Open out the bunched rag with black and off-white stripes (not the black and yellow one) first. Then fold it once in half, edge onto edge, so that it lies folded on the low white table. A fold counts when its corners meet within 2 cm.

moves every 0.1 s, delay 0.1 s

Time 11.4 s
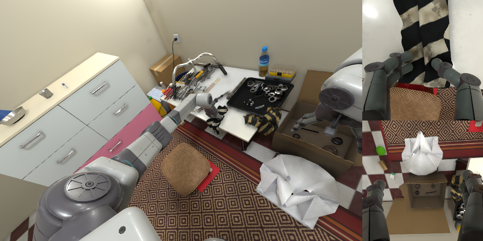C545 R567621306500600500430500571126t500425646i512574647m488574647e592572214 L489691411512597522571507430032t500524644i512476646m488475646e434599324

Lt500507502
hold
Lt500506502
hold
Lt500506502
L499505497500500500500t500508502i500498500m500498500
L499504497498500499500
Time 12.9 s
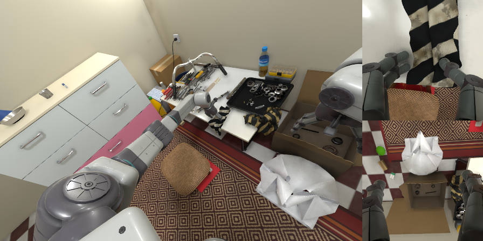C545 R567620306500600500430500571126t500425646i512574647m488574647e592572214 L489691411516597518570502429052t500539647i512469646m488471646e435599324

L499504498t500501499m500489502
Lt500499499m500490502
Lt500498500m500490502
Lt500496500m500489502
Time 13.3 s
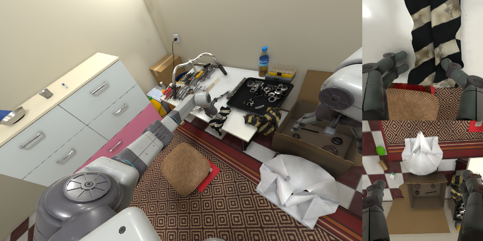C545 R566620307500600500430500571126t500425646i512574647m488574647e592572214 L489691411516597518570502429057t500541645i512466646m488468646e436599324

Lt500496500
Lt500496500m500489502
hold
Lm500490502
Lm500490502
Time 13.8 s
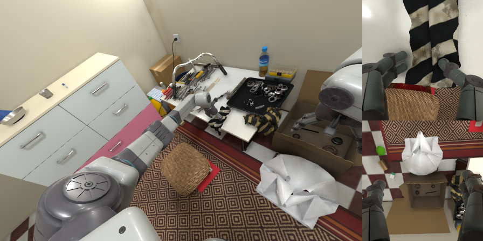C545 R566620307500600500430500571126t500425646i512574647m488574647e592572214 L490691411516597519570502429053t500536646i512466646m488465646e436599324

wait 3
Lm500491502
hold
L498503498501499502500
L498503496503498504500
L499502495504495504500
L501503494504492504500m500502499
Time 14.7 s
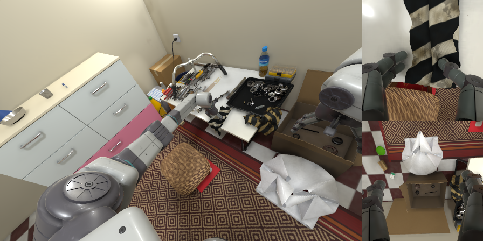C545 R566615309500600500429500571126t500425646i512574647m488574647e592566216 L489685412512597521572506430056t500536645i512466646m488459648e434594325

L502504493502489504500m500507498
L502504493499487503500m500508498
L502505493498485502500t500504501m500505499
L503505492499485502500
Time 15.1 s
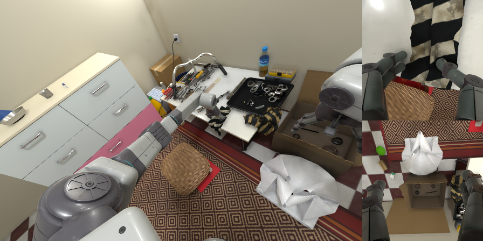C545 R567620307500600500430500571126t500425646i512574647m488574647e592572214 L490691408505597525580511442050t500532645i512466646m488463647e434599324

L503505491499485502500t500506501
L504505491498485501500t500507502
L504505491498485501500t500508502
L504505491498485502500t500509502
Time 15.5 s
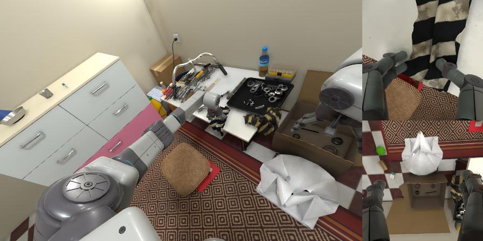C545 R567620306500600500430500572126t500425646i512574647m488574647e592572214 L491691406498597523591511461049t500532644i512466646m488465646e437599324

L504505490497485502500t500509502
L505505490497485501500
L504506490498485501500t500509501
L504506489497485502500t500509501
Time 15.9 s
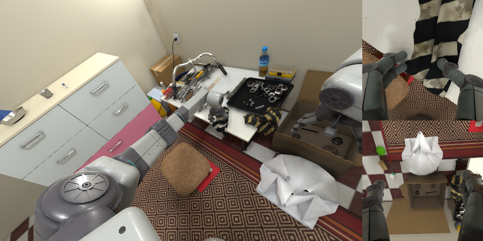C545 R567621307500600500430500572126t500425646i512574647m488574647e592572214 L493691403494598518598510482052t500534645i512466646m488465646e441599325

L505505488497485502500
L505505488497485501500
L504506488497485501500
L504505488497485501500t500505501
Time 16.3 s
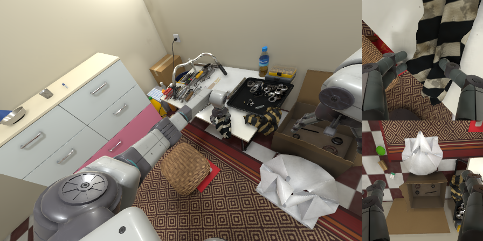C545 R567621307500600500430500571126t500425646i512574647m488574647e592572214 L495690400490599513599509504055t500538646i512466646m488465646e444599325

L505505487497485501500t500504501
L504505487497486501500t500503501
L504505487497486501500
L504505487497486501500t500501501
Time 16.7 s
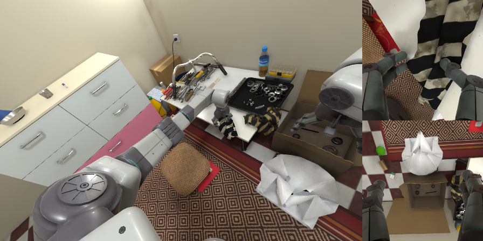C545 R567620307500600500430500571126t500425646i512574647m488574647e592572214 L498690395489599507596508526056t500539646i512466646m488465646e446599324

L503505488497487501500
L502504490497490501500t500500501
L501505493498494501500
L500505495t500499500
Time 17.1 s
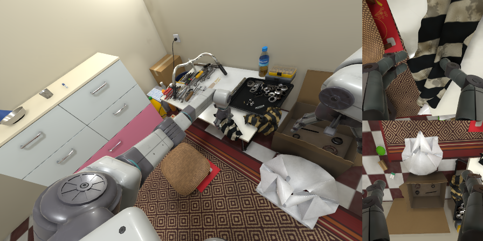C545 R566620307500600500430500571126t500425646i512574647m488574647e592572214 L500690392489599502590508543056t500539646i512466646m488465646e448599324

Lt500499500
hold
Lt500499499
hold
